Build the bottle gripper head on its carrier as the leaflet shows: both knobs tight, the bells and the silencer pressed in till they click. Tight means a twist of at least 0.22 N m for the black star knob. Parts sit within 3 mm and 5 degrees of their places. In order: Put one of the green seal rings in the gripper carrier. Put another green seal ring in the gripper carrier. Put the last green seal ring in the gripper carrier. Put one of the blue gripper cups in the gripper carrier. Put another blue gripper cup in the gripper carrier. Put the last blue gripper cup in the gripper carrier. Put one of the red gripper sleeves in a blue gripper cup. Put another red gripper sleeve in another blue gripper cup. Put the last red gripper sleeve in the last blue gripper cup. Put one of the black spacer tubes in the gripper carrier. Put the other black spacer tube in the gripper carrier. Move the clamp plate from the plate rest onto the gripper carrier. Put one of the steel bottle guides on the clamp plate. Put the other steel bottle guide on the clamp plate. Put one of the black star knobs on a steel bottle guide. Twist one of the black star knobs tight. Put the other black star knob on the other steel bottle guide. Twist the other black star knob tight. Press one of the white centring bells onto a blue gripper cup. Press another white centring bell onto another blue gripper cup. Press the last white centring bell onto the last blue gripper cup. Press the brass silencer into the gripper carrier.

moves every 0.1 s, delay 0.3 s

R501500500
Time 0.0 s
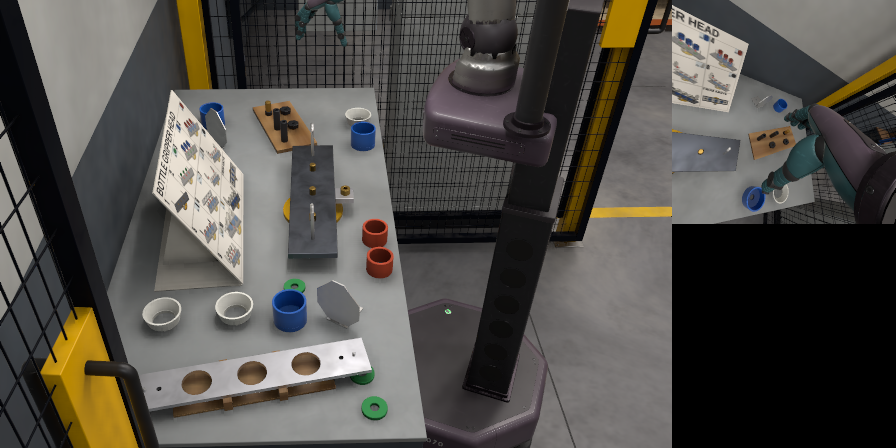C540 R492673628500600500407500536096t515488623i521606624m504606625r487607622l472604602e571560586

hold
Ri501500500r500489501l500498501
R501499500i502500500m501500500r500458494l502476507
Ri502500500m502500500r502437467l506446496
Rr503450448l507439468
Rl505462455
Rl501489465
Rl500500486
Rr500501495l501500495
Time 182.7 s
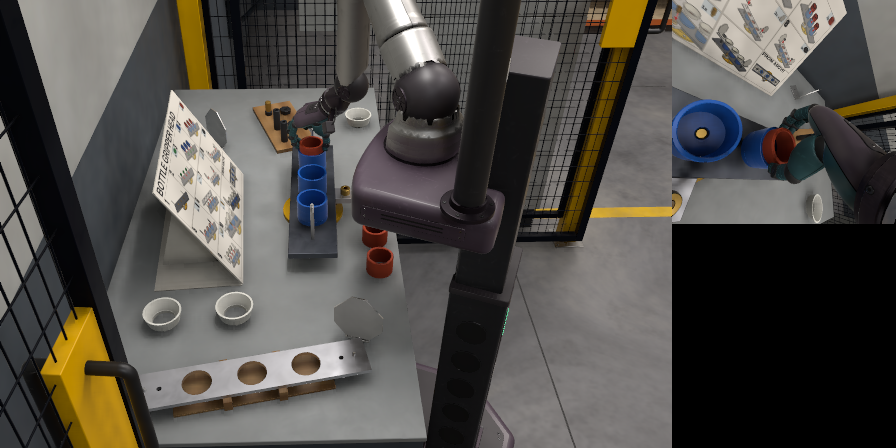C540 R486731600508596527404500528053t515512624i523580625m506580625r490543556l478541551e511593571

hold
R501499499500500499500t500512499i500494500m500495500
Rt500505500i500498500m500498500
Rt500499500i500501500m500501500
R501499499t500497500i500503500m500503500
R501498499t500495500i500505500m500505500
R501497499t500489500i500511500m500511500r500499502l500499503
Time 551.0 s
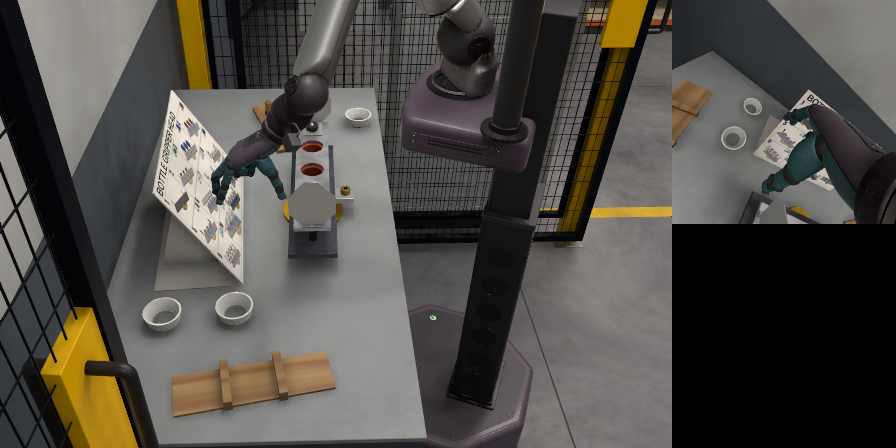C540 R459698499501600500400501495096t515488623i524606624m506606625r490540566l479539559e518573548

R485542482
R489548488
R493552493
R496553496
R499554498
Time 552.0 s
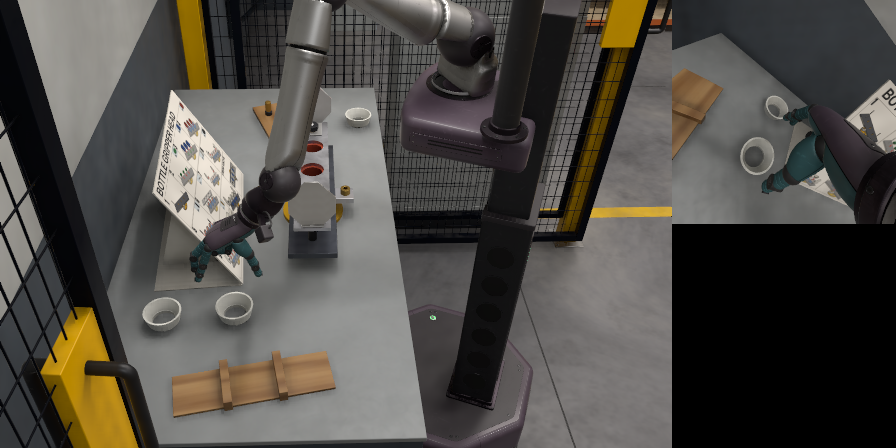C540 R448736486501600500400501495096t515488623i524606624m506606625r490540566l479539559e496606531

R501515500
R501506501
hold
hold
hold
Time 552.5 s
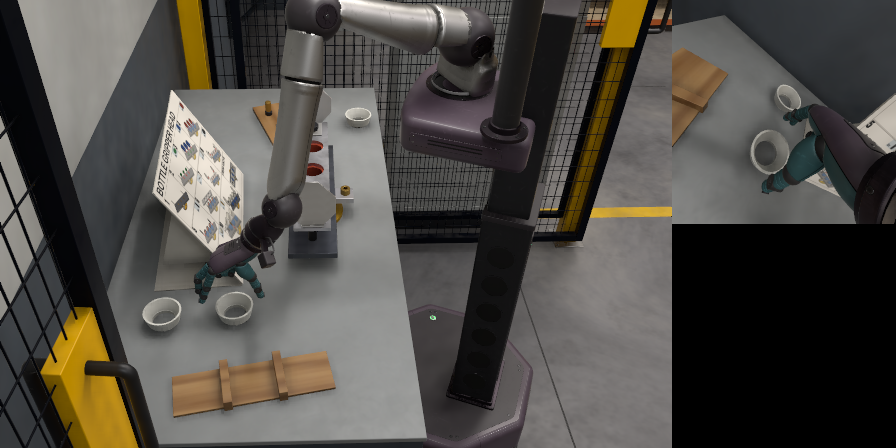C540 R448749486500600500400500495096t515488623i524606624m506606625r490540566l479539559e492618527

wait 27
R501502501
R502504501
R502509501
R503511500
R502514500
R501514500
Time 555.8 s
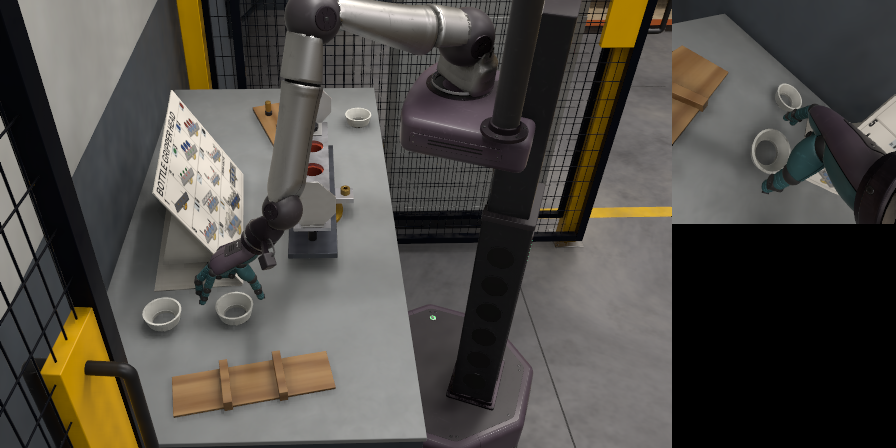C540 R448750486500600499400500495096t515488623i524606624m506606625r490540566l479539559e492619527

R501513501
R501509501
R501505501
R501502501
hold
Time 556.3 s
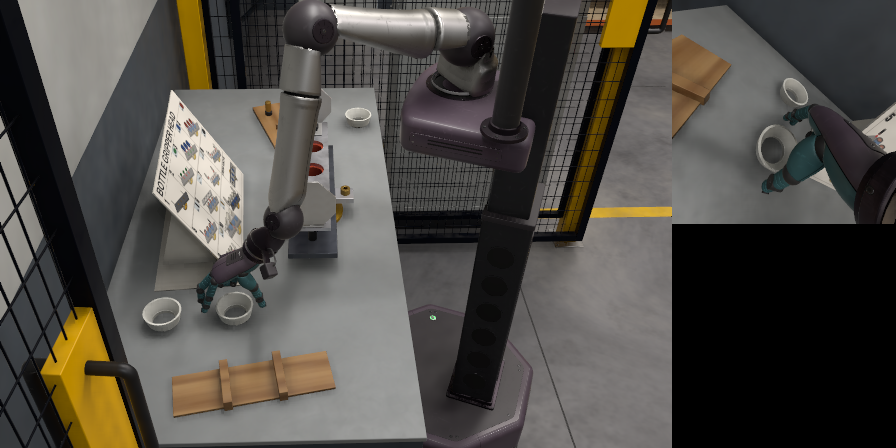C540 R448756486500600500400500495096t515488623i524606624m506606625r490540566l479539559e491624526

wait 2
Rt500510501i500495501m500495500
hold
Rt500509501i500494501m500495500
Rt500507500i500495500m500495500
Rt500507500i500495500m500495500
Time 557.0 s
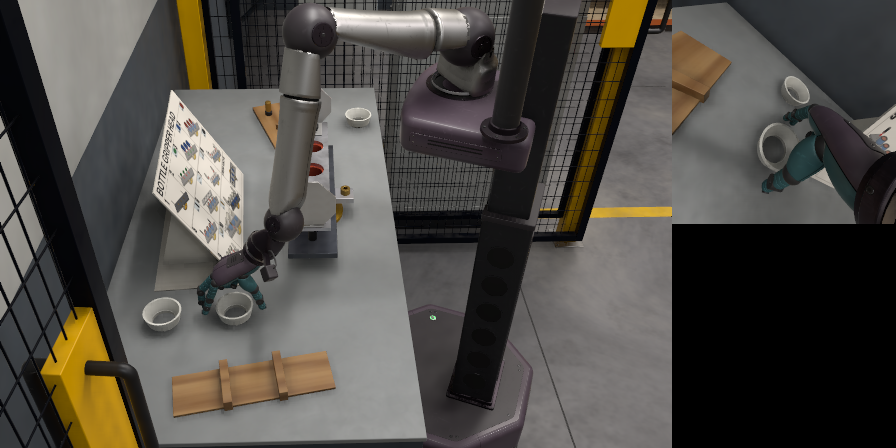C540 R448757486500600500400500495096t515490623i524604625m506605625r490540566l479539559e490626526

Rt500507500i500496500m500495500
Rt500507500i500496500m500495500
Rt500508500i500496500m500495500
Ri500496500m500495500
Rt500500501i500501500m500495500
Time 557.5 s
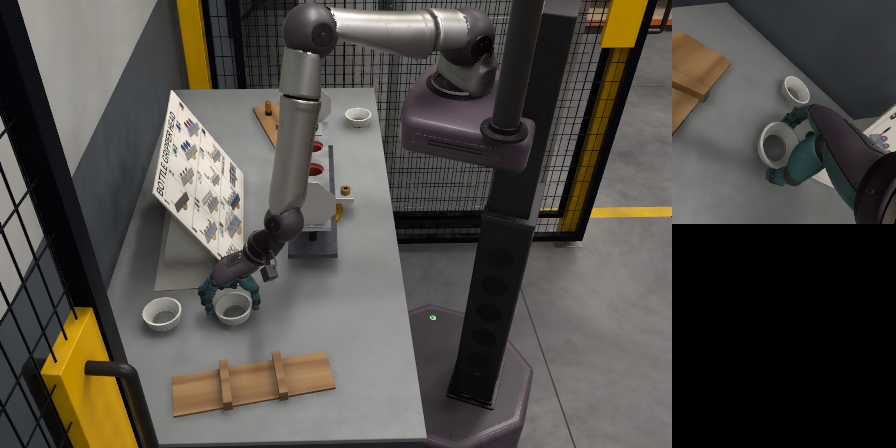C540 R448757486500600499400500495077t515504624i524595626m506597625r490540566l479539559e490626526

Rt500502500i500499500m500499500
Rt500511500i500495501m500497500r500501499l500500499
Rt501520499i499491501m500493500r500500497l500500497
Rt501523498i499489501m500490500l501500497
Rm500490499r500500497
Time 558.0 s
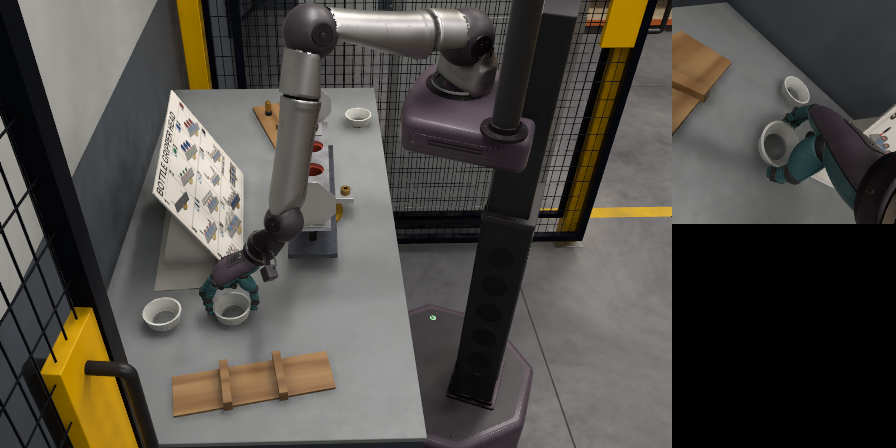C540 R448757486500600499400500495071t515507624i524593625m506591625r490540566l479539559e490626526

Rt501520497r500500497l501501498
Rm500490499l500500498
Ri499489500r500500497l500500498
Rt501520498l500500498
Rr500501497l500501498
hold
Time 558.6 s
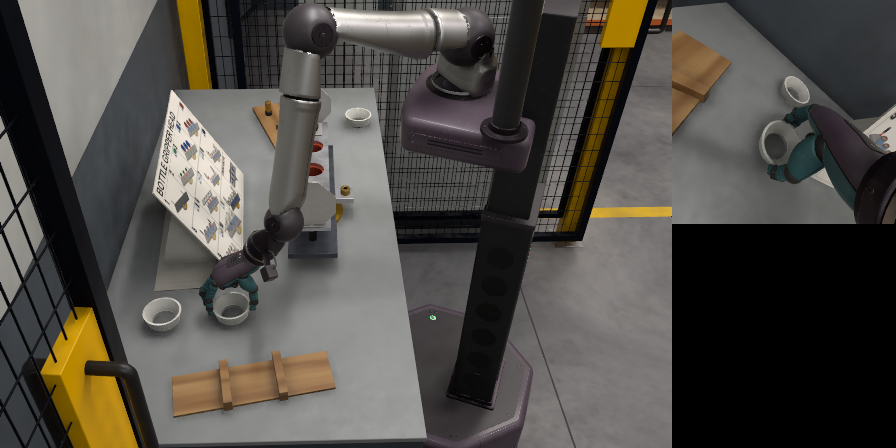C540 R448757486500600499400500495067t515510624i524592626m506591625r490540561l479540555e490626526

hold
R501492501r500501498l500501499
R502484501
R502472501e504477506
R503463501r499501499l500501499
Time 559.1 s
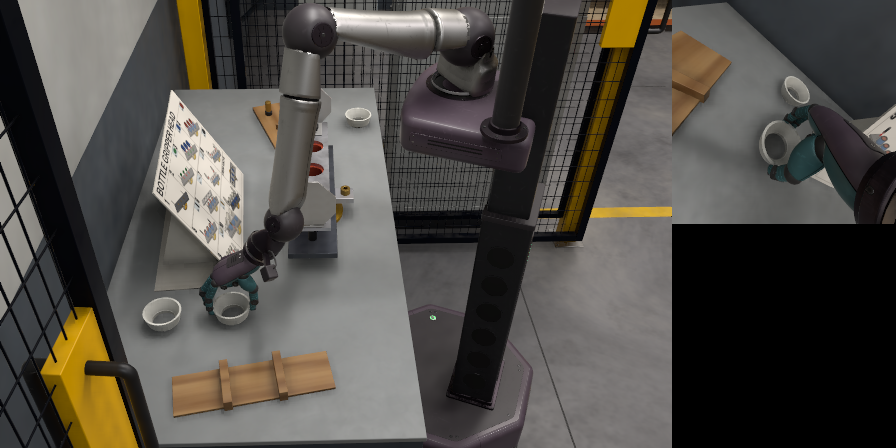C540 R448757486500600500400500495067t515510624i524592625m506591625r490541558l479540552e490626526

R502453500
R503446499
R504443499
R505443500
R506443501501499500500
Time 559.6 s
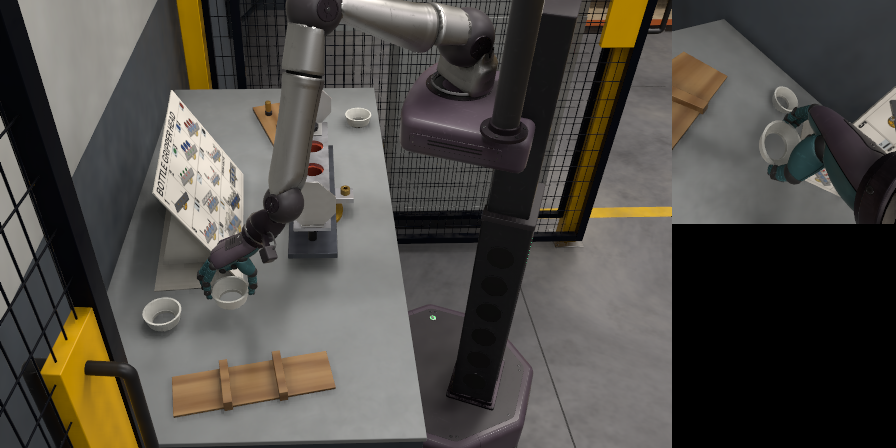C540 R448743486500600499400500495067t515510624i524592625m506591625r490542556l478542551e492616529

R506443502
R507442503
R508443506
R511445513
R515450520
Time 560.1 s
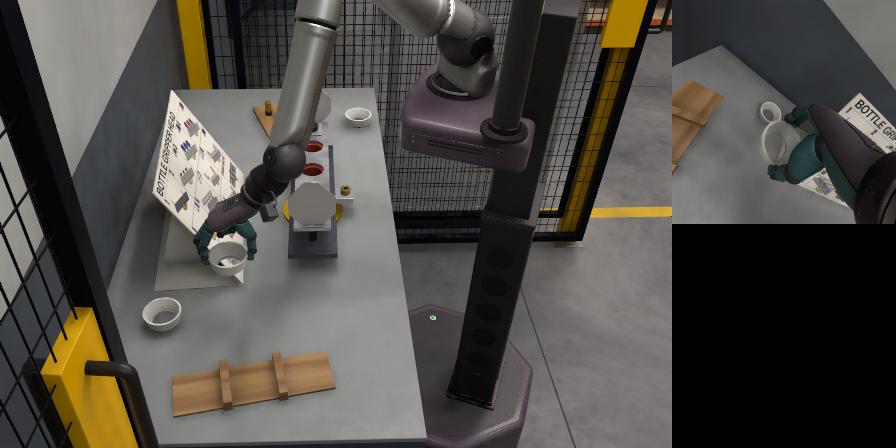C540 R450719486500600500400500494067t515510624i524591625m506591625r490542556l478542551e501596534

R519456529
R523461535
R525465539
R527469541
R528475543
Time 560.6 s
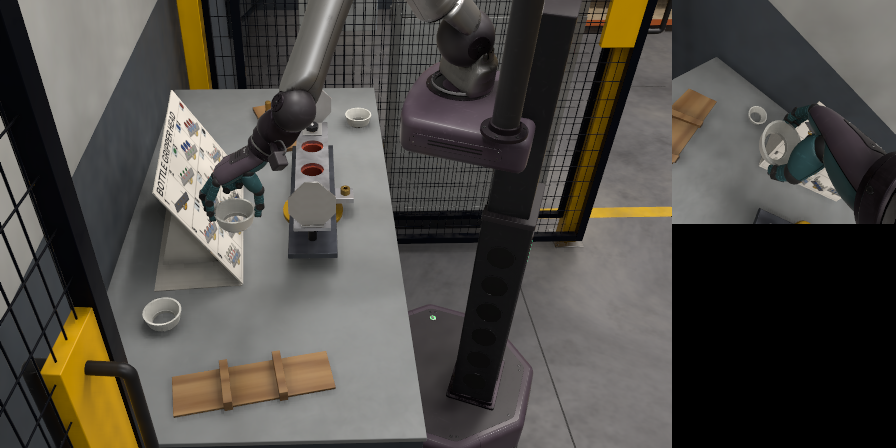C540 R455698493500600500400500494067t515510624i524591625m506591625r490542556l478542551e512579544

R528481545
R528488546
R528494546
R529498548
R530500549
